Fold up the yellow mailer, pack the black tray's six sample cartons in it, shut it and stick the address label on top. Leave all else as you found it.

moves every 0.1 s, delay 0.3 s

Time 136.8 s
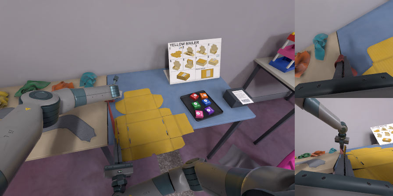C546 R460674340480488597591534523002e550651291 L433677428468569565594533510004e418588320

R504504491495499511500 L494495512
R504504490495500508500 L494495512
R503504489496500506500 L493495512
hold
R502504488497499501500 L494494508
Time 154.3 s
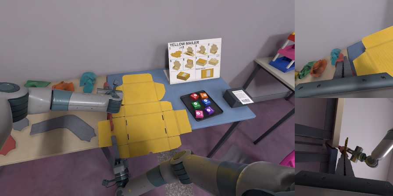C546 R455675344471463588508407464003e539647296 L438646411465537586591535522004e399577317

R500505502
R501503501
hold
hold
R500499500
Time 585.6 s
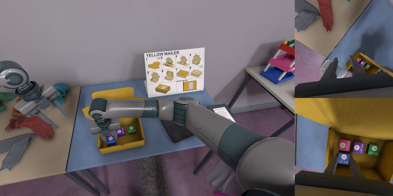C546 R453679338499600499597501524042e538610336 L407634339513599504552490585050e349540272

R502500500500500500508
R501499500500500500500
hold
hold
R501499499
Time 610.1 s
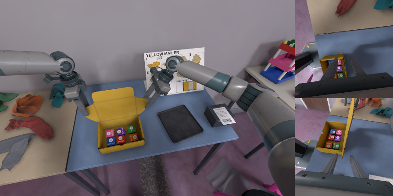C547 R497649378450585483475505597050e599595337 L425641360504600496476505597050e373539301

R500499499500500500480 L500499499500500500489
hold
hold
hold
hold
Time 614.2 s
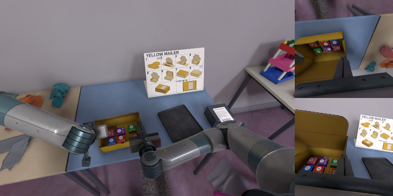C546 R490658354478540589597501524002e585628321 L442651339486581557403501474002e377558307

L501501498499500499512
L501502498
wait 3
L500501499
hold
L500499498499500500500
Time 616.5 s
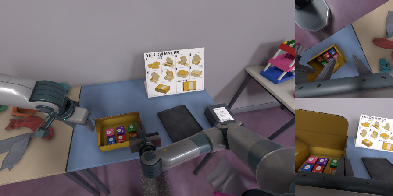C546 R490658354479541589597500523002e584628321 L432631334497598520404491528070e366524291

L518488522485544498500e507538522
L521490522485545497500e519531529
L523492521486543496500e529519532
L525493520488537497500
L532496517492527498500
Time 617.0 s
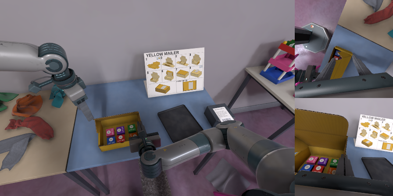C546 R490658354479541589597500523002e584628321 L437622343503600500435502576070e368527294

L540499515495517499500
L541505510
L536512504e529509520
L524521494e516512512
L513528486e506514506
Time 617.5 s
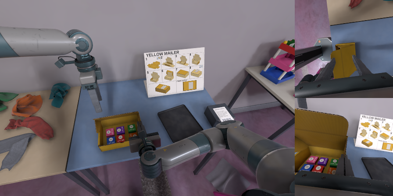C546 R490658354479541589597500523002e584627320 L452621352503598482476518595070e386534310

L506533480e500517503
L504534478e497518501
L503534480e497519501
L502534484e498518501
L500529492
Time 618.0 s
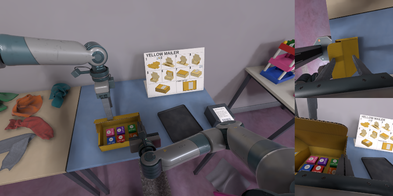C546 R490659354479540589597500523002e584628320 L459631348503598482476518595071e389538313

L498525499501500500500
L496519505506500502500
L496514507512500503487
L497510507516501504500
L498507503515501503490
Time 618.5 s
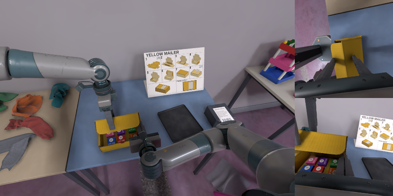C546 R490658354478540589597501524002e584627320 L459644344503599484476516596071e389545314

L499504502510500502500
hold
hold
hold
R500499500500501499514
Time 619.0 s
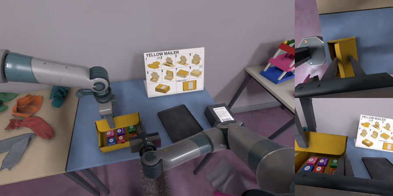C546 R490658354478540589597501524002e585627321 L458646347499600502476497597049e388543314

R500499500500501499512 L499502499500501500503
hold
L499501499500500500497
R500500498
R502499491
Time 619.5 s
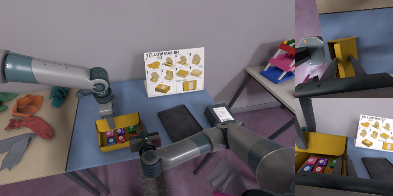C546 R490658354479541589597501523014e584627321 L458647347499600502476497597053e388543314

R504497483
R508496475
R513496473e507504491
R525497482e521497494
R538497495501500500516e538487496 L500501499501500501500
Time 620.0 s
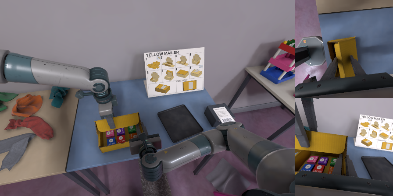C546 R491657349479541589597501523014e585629319 L458647347499600503476497597051e388543313

R556497507e560475495 L500504497504500502500
R568495513e574464492 L500507494509500503497
R573494512502499496500e576458489 L501511491514500504496
R571494508504497490500e568457487 L502514488517500505500
R564495499507495481500e555464485 L502517487519500505500
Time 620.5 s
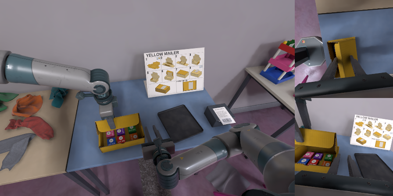C546 R507657347479540589597500523030e597626317 L459648347498600506476494597050e389543314

R560497492509493474500e545469484 L502518488520501505500
R558498487511491469500e540471482 L501519489520501505500
R559498486512491466500e538471480 L501518491520500504500
R560498485513491465500e537470477 L500517492519500504500
R560499485513491465500e536470475 L500516494516500503500
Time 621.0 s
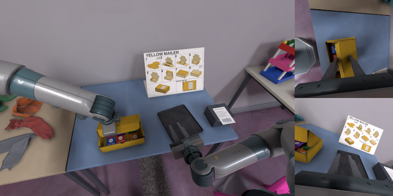C546 R539655348482537591591470530030e629606309 L459655342490593536478462590047e392550317

R562501486513491466500e535468472 L500511495507500501500
R565502489513491466500e535464471 L500506496497500499500
R569505495512491467500e534461467 L499502496485500497500
R574508502511491469500e533460463 L499500496478500495500
R576510508510492471500 L500499496474500494500
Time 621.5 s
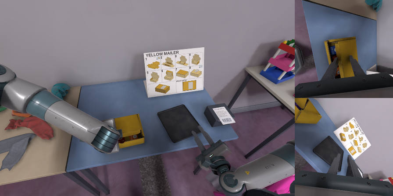C546 R567655342485526595557423530030e645592297 L460661340487584552480446582048e396561318

R575511511510493473500 L501499494473500493511
R569510513509494475500 L502499492475500494500
R561509512508494478500 L502500490478500494508
R547506509505496484500 L502501490483500495500e499496499
R532503505504497489500 L501501491488499496504
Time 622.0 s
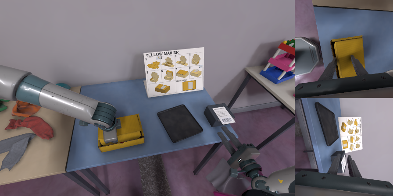C546 R597659346483518597518404521030e655579286 L460661338493597523477476594060e392552317

R516501502502499494500 L501502493492500498500
L500504495495500499503
L500507496
L500511496
L500513496499500500500
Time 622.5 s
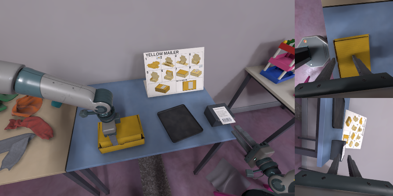C546 R613661349480514597497401514030e658573281 L461661335499600501476499597074e390549316

R500498499 L500514497
hold
L500505498
hold
R499499499
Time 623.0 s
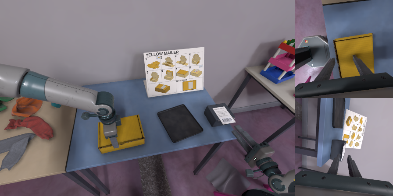C546 R614661349480515597497401514030e658573281 L461665334499600500476500597074e391552316

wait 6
R497502505 L499491498
R496506512 L500481500500500499460
R494507519e493509513 L501469507500500499460
R493506521e493508513 L504464515500500500460
R493503521e494505512 L508465528500500500462
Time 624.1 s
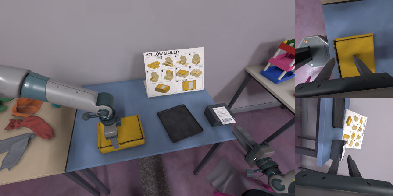C546 R613662350480515597497401514030e658573281 L461665334499600500476500597074e391553316

R495502520 L512469537
R497501516 L514473542
R497499511 L514474541e524490510
R498498506 L511479535500500500500
L508483526
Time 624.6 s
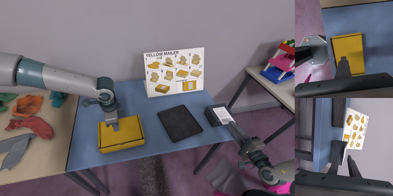C546 R611665360480514597497401514030e655577286 L465651345499600500476500597000e395544317

L504490514
L502494506
hold
R500499499500500500470
hold
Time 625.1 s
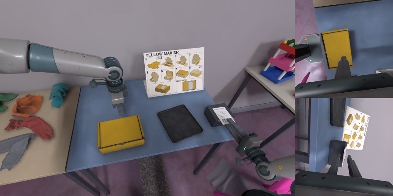C546 R610665362480514597497401514030e655577287 L469643358499600499476501597000e400541320

hold
hold
hold
hold
R500495496
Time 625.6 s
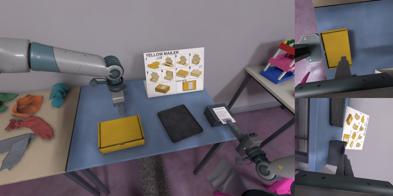C546 R610664362480514597497401513000e655577287 L469643358499600500476500597000e401541320

R500486493
R500472488
R497462484
R486464486
R472474489
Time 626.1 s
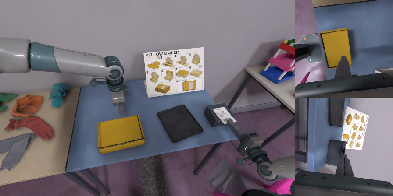C547 R611662361481515597497401514000e656576285 L469643358499600499476500597000e400541319

R453486492
R437494493501499500500
R425497493e480536534
R420498492500498500500e474541539
R418496492e468545541
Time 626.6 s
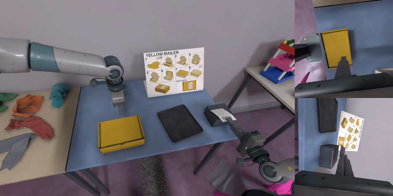C546 R599651356481515597497401515000e659569281 L469643358499600500476500597000e400541320

R418495492e462549540
R418496492e456552540
R418498493501499500500e448554540
R418499494e442554538
R418499494500498500500e437551534
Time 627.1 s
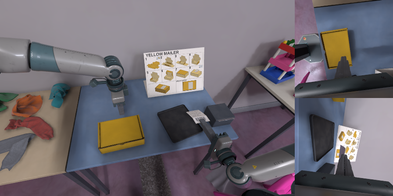C546 R561650353479515597496401514000e643592300 L469643358499600500476500597000e401541320

R418498493e432548530
R417497493
R417498492e429550510
R417499490500499500500e432553494
R420502488e434552484
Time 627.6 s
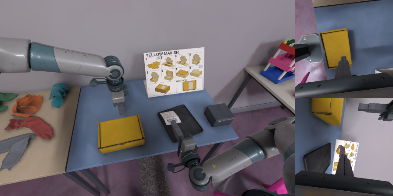C546 R524649350477515596496401514000e615615314 L469643358499600500476500597000e401541320

R422503486e434548479
R425505485
R430506485e437535476
R444505488e450525479
R461504490
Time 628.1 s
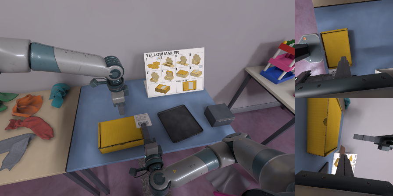C546 R489651345477515596496401515000e584638308 L469643358499600500476500597000e401541320

R480501494
hold
hold
hold
hold
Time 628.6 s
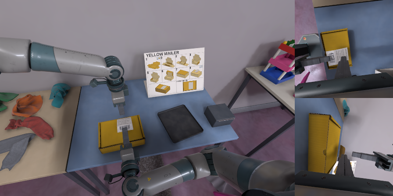C546 R473652342477515596496401514000e569645302 L469643358499600500476500597000e401541320

hold
hold
hold
R501500499
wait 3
R499504499 L501506496
R499509499 L502514492
R499513498 L502525489
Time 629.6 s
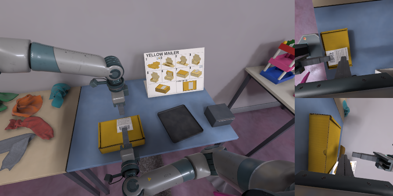C546 R473652341477515596496401514000e569645302 L469643358499600500476500597000e401541320

R499514497 L503530488
R500514496 L503531488e504520503
R501513495 L502528489e505518503
R501511494 L501524492e506515503
R501509494 L501520495
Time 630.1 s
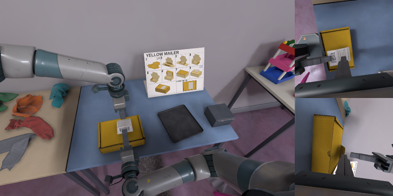C546 R473657341477515596496401514000e569646300 L470651355499600499476500597000e402546320

R500506496 L500518497
L500516499
L500515500
L500513500
L500509500
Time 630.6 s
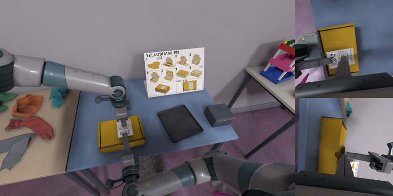C546 R473662339477515596496401514000e569647298 L470663352499600500476500597000e403553321

R500497499501500501514
R500495499501500501509
R501495498
R503496492501500500500
R505497485501500500532e501502497
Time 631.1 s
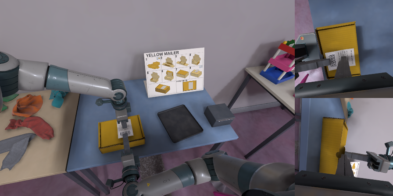C546 R473662340476515596496401515014e569647298 L470666353499600499476501597000e404555322

R506497477e502505491
R507495471e504510479 L500503500
R510493460e509516464 L500499500
R515485453498500499521e514519452 L500495499
R525481462e523512461 L500490498
